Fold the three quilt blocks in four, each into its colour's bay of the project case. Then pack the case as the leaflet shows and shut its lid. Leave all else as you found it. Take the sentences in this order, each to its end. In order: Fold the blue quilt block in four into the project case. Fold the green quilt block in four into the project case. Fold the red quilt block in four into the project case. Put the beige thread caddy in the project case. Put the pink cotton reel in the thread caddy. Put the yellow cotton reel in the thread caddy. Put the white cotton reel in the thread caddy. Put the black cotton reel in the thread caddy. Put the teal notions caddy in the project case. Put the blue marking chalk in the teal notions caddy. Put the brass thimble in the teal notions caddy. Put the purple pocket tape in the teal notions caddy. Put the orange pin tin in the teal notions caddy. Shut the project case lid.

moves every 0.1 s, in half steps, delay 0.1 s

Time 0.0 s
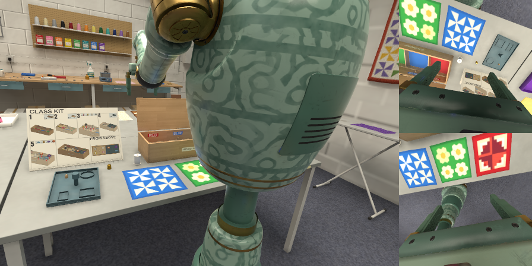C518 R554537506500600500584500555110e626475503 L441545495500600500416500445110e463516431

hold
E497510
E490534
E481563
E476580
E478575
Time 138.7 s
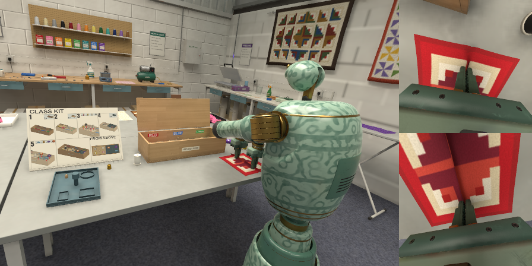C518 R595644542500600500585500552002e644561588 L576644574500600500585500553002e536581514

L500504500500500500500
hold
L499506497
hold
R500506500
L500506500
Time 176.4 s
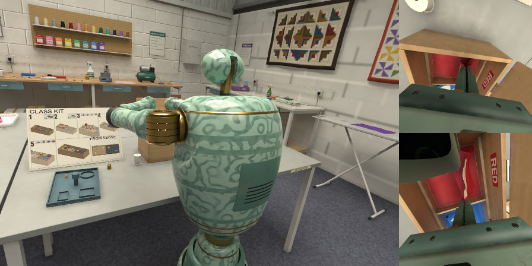C518 R460619568486598512451483586002e539563551 L440618555506597523450483585002e422566472

R512518479488500492500 L512518479488500492500
R509514487492500494500 L508514484492500494500
R507506493495500497500 L506506492495500497500
hold
hold
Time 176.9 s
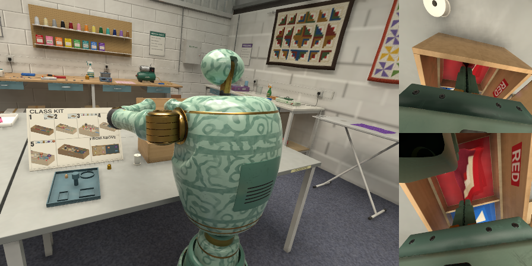C518 R463623563492600502451494587002e539565550 L443622551512598513450494586002e423567472

R500500500
hold
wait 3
R503502495498500499500 L503504495498500499500
R505508489497500498500 L506510492
R508516484497500498500 L507518486497500498500
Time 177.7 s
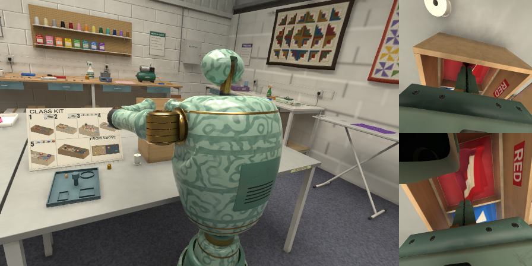C518 R463623562493600502451495587002e539565550 L443623550513598513450495586002e423567472

R510520481495500497500 L509522482495502497500
R512522479495502497500 L512524479494502498500
R512522479495502497500 L512524479496500499500
R512522479 L510522481498500499500
R510520481 L509520482
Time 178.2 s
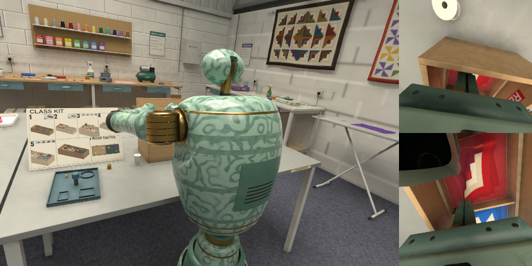C518 R466629557496600498451500587002e540568550 L446629546514599509450499587002e422571470

R508516484 L510516485498500499500
R507512490 L508512488
R503506495 L504506493
R502502497
hold
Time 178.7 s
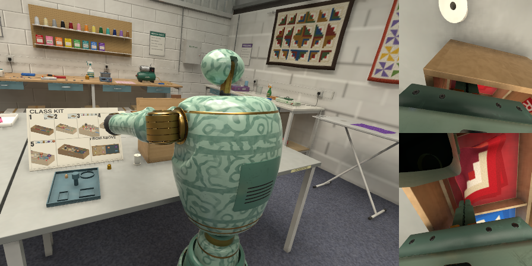C518 R467633555496600498451500587002e542570551 L447633543515599508450500587002e421573468

hold
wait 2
R500498500500500500514 L500498500500500500515
R499498502502498501513 L500498500500500500513
R501494503501498503520 L500494500502500501518
R498486506 L498484503
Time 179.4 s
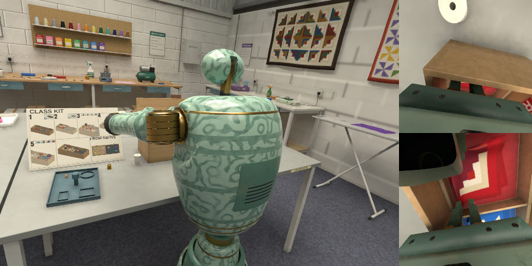C518 R467633555495600498451499587015e542571551 L447633543515599508450500587016e421573468

R494472508500500500524 L496472507500500500512
R493446507 L494446508
R496422507500500500503 L496424507500500500503
R498414506 L498412506
R499420504 L499418504
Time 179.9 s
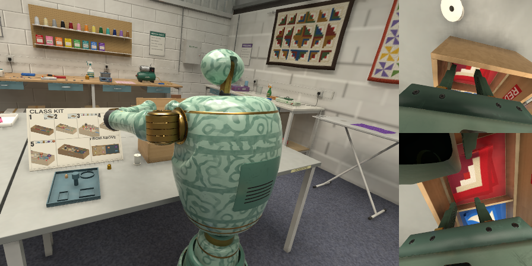C518 R466622557495600498450499587042e541565552 L446622545515599509450500587042e420567469

R499434502 L498434503
R499452502 L499452502
R500474500 L500474500
R500492500500500500505 L500490500500500500505
hold
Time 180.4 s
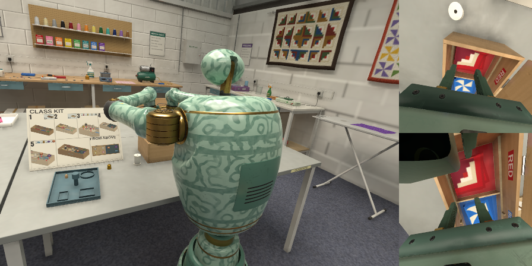C518 R466607558495600498450499587042e541556552 L445607545514599509450500587042e420558470

L501498498500500500497
R501498498500500500497
hold
L500500500
hold
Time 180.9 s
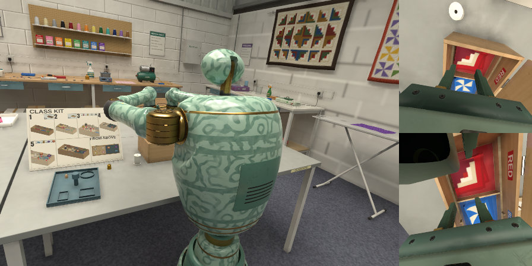C518 R466607558495600498450499587044e541556552 L446606545515599509450500587044e420558470

hold
R501498498 L501498498
R501486498e502486497 L502488497e502488497
R501468498502500501500e501474491 L502470497e508476496
R502450497e500466486 L502452497e514468497
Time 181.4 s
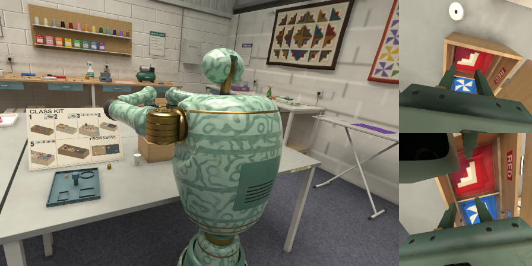C518 R466605558494600498451499587044e541555552 L445605545515599509450500587044e420558470

R502446497e497464483 L502446497e517466497
R500452500e495466482 L500452500e516466498
R500464500e495472482 L499464502e516472498
R500474500e495480482 L500476500e517478499
R500490500e494492487 Le513490499
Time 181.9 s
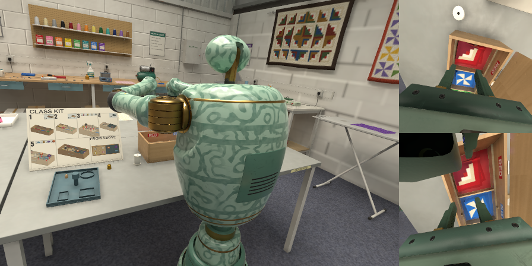C518 R466593558494600498450499587044e540546548 L445593545515599509450500587044e425549470

R501500498500500500500e497502493
Re498504499 L500504500
hold
hold
hold
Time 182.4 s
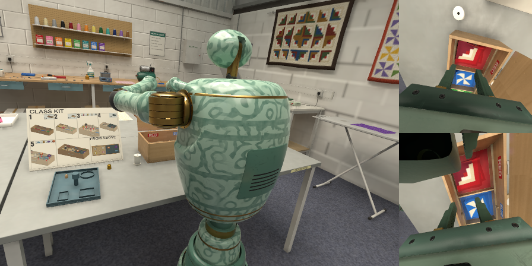C518 R466593558494600498450499587044e540545546 L445593545515599509450500587044e426548470

B499498504
B496494510
B493490517
R504496498500500500500 B490486524
B487481531
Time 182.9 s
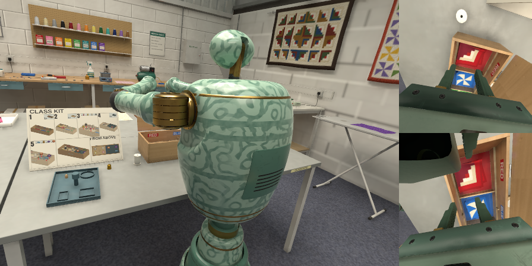C518 R465593555495600498447499585044e539545546 L445592542514599509447500585044e428547466

B484477538
B482473544
B480469550
B478465556
B476462561
